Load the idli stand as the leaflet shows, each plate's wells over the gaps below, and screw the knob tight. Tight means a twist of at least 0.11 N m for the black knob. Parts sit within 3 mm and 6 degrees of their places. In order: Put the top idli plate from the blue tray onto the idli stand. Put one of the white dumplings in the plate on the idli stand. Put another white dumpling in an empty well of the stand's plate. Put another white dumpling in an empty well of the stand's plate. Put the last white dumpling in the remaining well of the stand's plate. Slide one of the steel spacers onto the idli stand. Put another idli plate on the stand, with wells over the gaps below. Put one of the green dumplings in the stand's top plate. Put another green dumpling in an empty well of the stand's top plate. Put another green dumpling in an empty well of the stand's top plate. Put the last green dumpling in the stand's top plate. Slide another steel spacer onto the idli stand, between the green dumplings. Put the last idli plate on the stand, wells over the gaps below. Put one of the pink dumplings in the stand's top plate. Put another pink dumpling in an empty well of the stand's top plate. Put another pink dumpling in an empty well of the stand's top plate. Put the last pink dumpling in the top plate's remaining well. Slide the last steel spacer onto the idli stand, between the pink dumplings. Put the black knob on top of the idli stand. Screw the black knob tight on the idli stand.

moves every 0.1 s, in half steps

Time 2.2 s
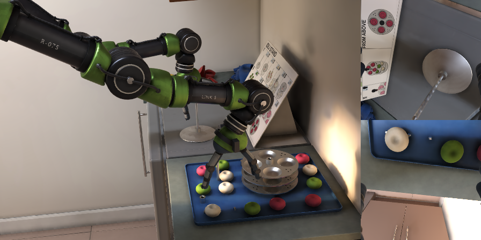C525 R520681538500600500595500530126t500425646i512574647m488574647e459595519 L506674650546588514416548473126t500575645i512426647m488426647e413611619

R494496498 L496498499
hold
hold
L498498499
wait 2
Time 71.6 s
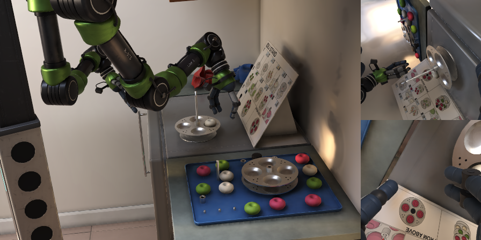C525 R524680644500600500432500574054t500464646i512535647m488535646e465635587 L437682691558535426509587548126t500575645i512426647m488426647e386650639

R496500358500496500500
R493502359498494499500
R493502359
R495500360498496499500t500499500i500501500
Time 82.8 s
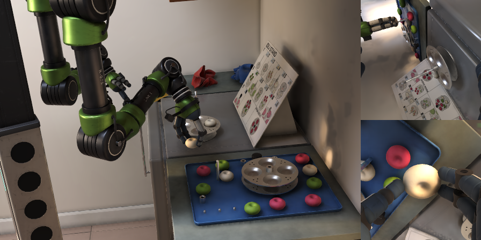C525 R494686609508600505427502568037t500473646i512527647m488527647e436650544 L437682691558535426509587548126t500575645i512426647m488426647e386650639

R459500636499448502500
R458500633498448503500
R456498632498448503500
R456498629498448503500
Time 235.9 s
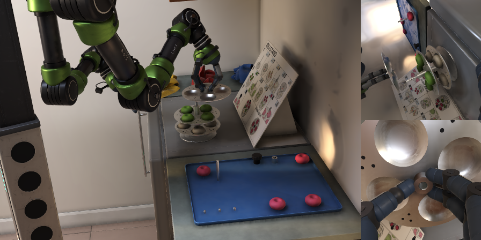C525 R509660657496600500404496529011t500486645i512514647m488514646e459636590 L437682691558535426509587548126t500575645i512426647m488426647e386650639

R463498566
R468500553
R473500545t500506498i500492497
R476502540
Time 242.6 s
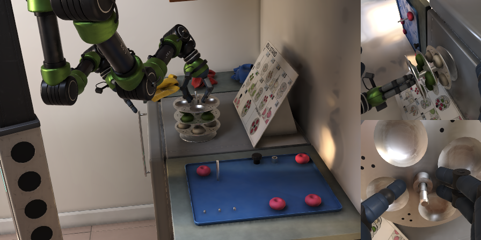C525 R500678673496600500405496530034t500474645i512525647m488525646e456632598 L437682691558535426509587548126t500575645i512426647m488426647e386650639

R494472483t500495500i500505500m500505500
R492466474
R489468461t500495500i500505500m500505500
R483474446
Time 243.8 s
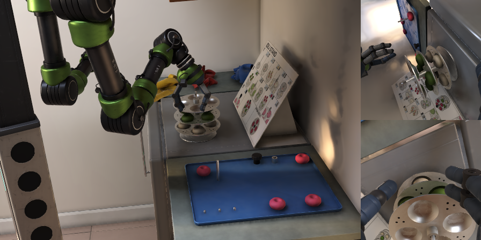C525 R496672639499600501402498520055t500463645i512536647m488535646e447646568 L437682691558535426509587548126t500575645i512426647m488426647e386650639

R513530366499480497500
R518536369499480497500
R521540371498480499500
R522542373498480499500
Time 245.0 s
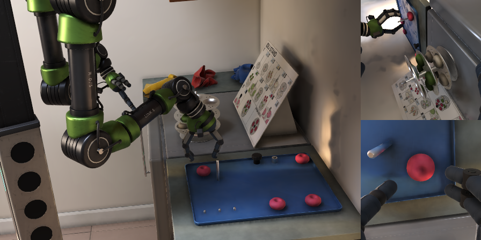C525 R503697599499600500400499499055t500463645i512536647m488535646e428649535 L437682691558535426509587548126t500575645i512426647m488426647e386650639

R500554496
R498550496
R499544497
R498534499
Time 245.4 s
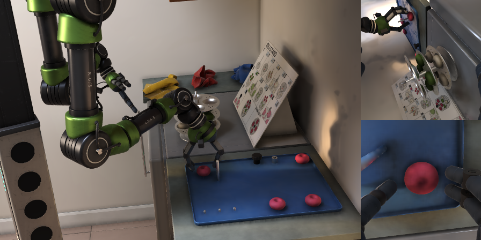C525 R503705598499600500400499499055t500463645i512536647m488535646e427649535 L437682691558535426509587548126t500575645i512426647m488426647e386650639

R498522499
hold
hold
hold
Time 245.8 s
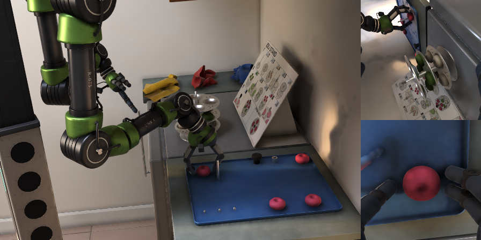C525 R503708598499600500400499499055t500463645i512536647m488535646e427649535 L437682691558535426509587548126t500575645i512426647m488426647e386650639

hold
R500498500t500505500i500495500m500495500
hold
R501498503t500505500i500495500
Rt500505500i500495500m500495500
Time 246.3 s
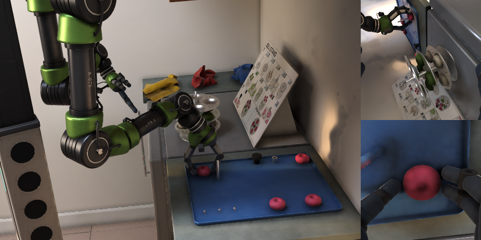C525 R503708599499600500400499499046t500468645i512531647m488531647e427649535 L437682691558535426509587548126t500575645i512426647m488426647e386650639

Rt500505500i500495500m500495500
Rt500505500i500495500m500495500
Rt500505500i500495500m500495500
Rt500501500i500499500m500495500
Rt500502500i500498500m500499500
Rt500504499i500496499m500498499
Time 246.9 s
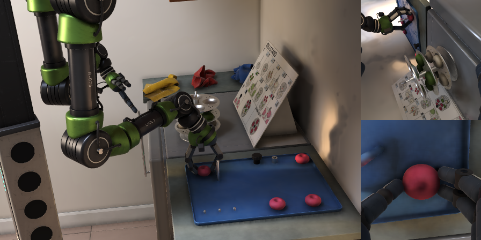C525 R503708599499600500400499499038t500472646i512528647m488526647e428649535 L437682691558535426509587548126t500575645i512426647m488426647e386650639

R499498497i500497499m500499499
R499490497i500496499m500497499
R499480497t500504499
R498464499
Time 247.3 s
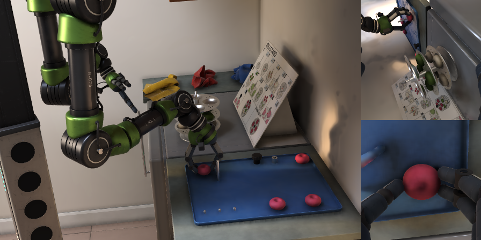C525 R503706599499600500400499499038t500472646i512527647m488527646e427649535 L437682691558535426509587548126t500575645i512426647m488426647e386650639

R497448501
R496434507498498499500
R491426515498494499500
R485422533500488500500
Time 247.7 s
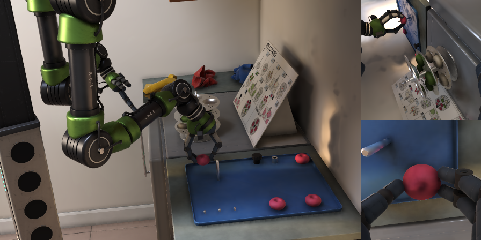C525 R502696600500600500400500498037t500472645i512527647m488527646e428649535 L437682691558535426509587548126t500575645i512426647m488426647e386650639

R477422551500484500500
R467422571500478500500
R458424587500472500500
R453426598500468500500
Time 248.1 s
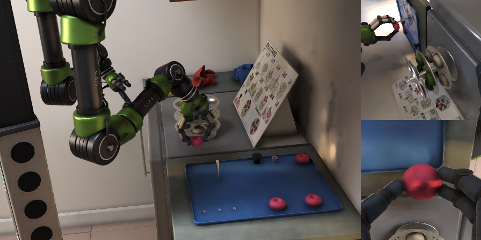C525 R498684611500600499401500486037t500472645i512527647m488526646e432649539 L437682691558535426509587548126t500575645i512426647m488426647e386650639

R453428602502466501500t500504499
R453430607502464501500
R452434611502464501500
R452440611500466500500
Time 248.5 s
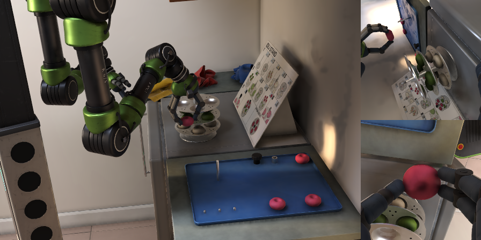C525 R491674628500600500406500467037t500473645i512527647m488527646e438650548 L437682691558535426509587548126t500575645i512426647m488426647e386650639

R456450609500466500500
R458460610502468501500
R461468612502468501500
R461474612502470501500
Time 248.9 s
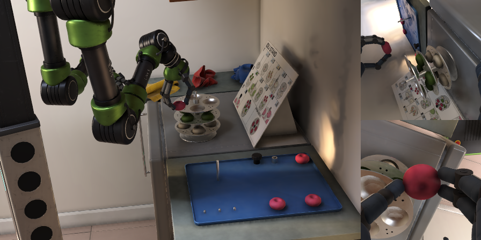C525 R484668646500600500413500451037t500473645i512527647m488527646e443648561 L437682691558535426509587548126t500575645i512426647m488426647e386650639

R464480611502470501500
R474486603502472501500
R484492593503476499500
R502502575503480499500
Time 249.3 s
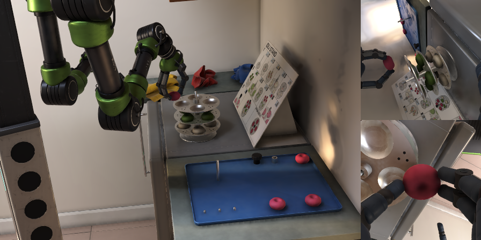C525 R480666663500600500421500439037t500473645i512527647m488526646e445645574 L437682691558535426509587548126t500575645i512426647m488426647e386650639

R515512560503486499500
R528520547502490501500
R536526538
R534530529502496501500
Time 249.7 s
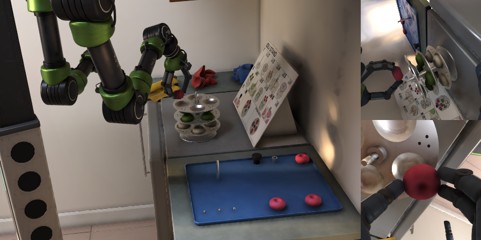C525 R485669671500600500424500435037t500473645i512527647m488526646e447642580 L437682691558535426509587548126t500575645i512426647m488426647e386650639

R525532520
R514532511501498498500
R507528504
R503518499
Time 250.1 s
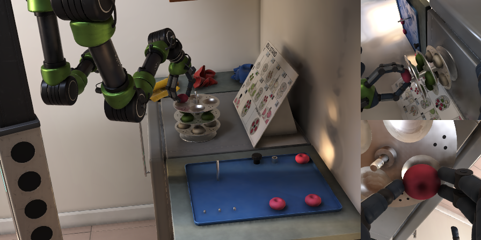C525 R487674673500600500425500434037t500473645i512527647m488526646e448642582 L437682691558535426509587548126t500575645i512426647m488426647e386650639

hold
hold
hold
hold
R498502496
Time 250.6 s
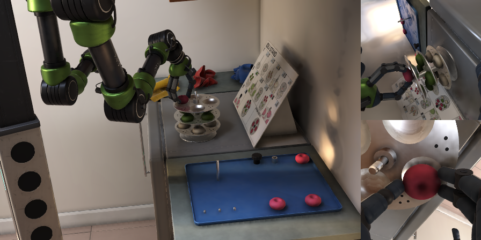C525 R487675673501600500425501434037t500473645i512527647m488526646e448642581 L437682691558535426509587548126t500575645i512426647m488426647e386650639

R498506496
R498508496
R498510499
R498508499
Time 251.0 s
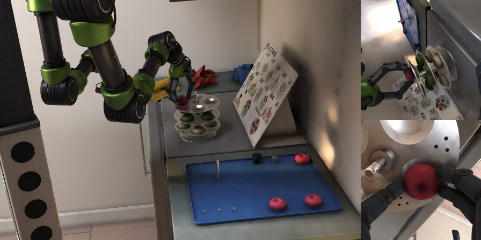C525 R487677673501600500425501434037t500473645i512527647m488526646e448642581 L437682691558535426509587548126t500575645i512426647m488426647e386650639

R499508497
hold
hold
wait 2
Rt500502500i500498500m500498500
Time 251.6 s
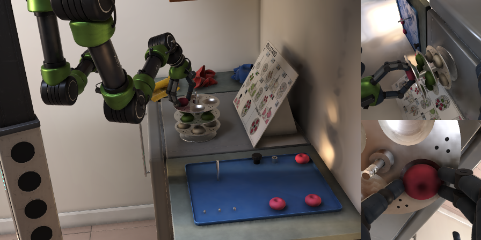C525 R487678673501600500425501434038t500472646i512528647m488527647e448642581 L437682691558535426509587548126t500575645i512426647m488426647e386650639

Rt500499500i500499500m500499500
Rt500498500i500502500m500502500
Rt500497500i500503500m500503500
Rt500496500i500505500m500505500
Rt500494500i500506500m500506500
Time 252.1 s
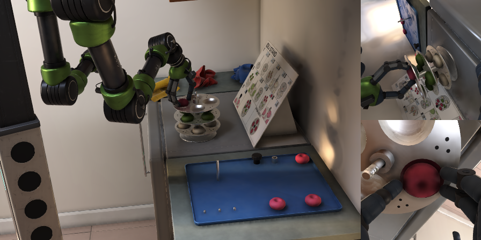C525 R487678673501600500425501434044t500469646i512531647m488530647e448642581 L437682691558535426509587548126t500575645i512426647m488426647e386650639

hold
hold
Ri500501500
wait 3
R499490497
R498480496
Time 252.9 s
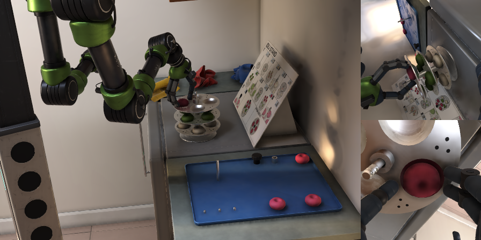C525 R487677673501600500425501434052t500465646i512534647m488533647e448642581 L437682691558535426509587548126t500575645i512426647m488426647e386650639

R494462494
R493448491
R492438490
R494436487
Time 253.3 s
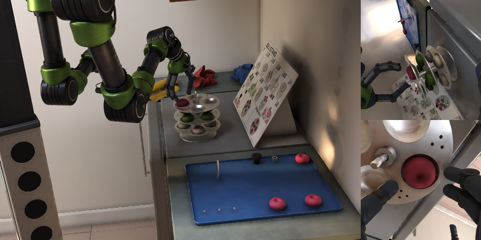C525 R487671672501600501425501434052t500465646i512534647m488533647e448642582 L437682691558535426509587548126t500575645i512426647m488426647e386650639

R501444479502506501500
R510454468502512501500m500501500
R522470455502522504500
R535482442502528504500
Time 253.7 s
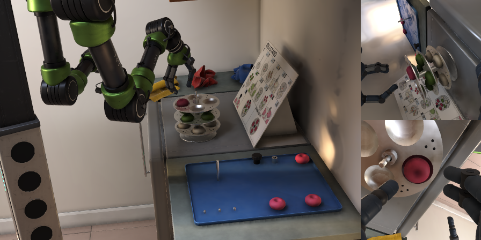C525 R488663669500600502422501438052t500465646i512534647m488534647e449642581 L437682691558535426509587548126t500575645i512426647m488426647e386650639

R546490430502536504500
R557492424503540502500t500499500i500501500m500501500
R561496425505544503500
R565502427506544501500
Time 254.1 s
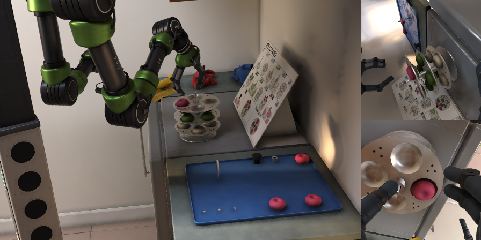C525 R496662658499600504411500455053t500464645i512535647m488535647e450644576 L437682691558535426509587548126t500575645i512426647m488426647e386650639

R566506432506546501500
R567512438506546501500
R573514444507546500500
R576518450507546500500
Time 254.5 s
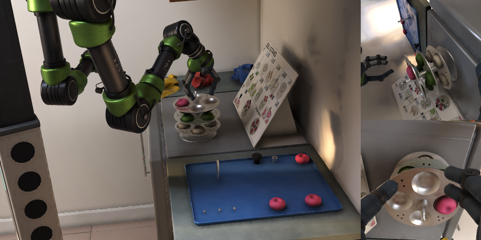C525 R506663649499600508402501478054t500464645i512535647m488535646e452645572 L437682691558535426509587548126t500575645i512426647m488426647e386650639

R580520452508548498500
R579520454508548498500
R580520452507550497500
R578520451508550498500
